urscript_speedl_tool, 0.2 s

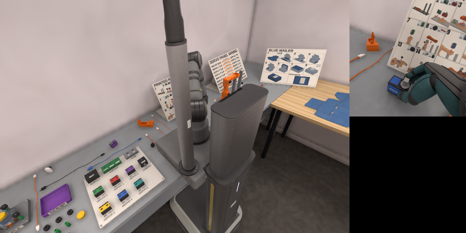R -26 751 926, -41 87 -27, -57 -1 82, 19, tips 13 22 104, 21 54 105, 5 54 106. Base. Camera 785, -7 62 78, 99 11 0

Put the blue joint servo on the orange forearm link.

speedl(in_tool([-0.026, -0.033, -0.100, -0.10, -0.36, -0.47]), a=5)
rq_move(241)
set_thumb([0.000, 0.000, 0.000])
set_index([0.000, 0.000, 0.000])
set_middle([0.000, 0.000, 0.000])
set_base([0.000, 0.000, 0.00])
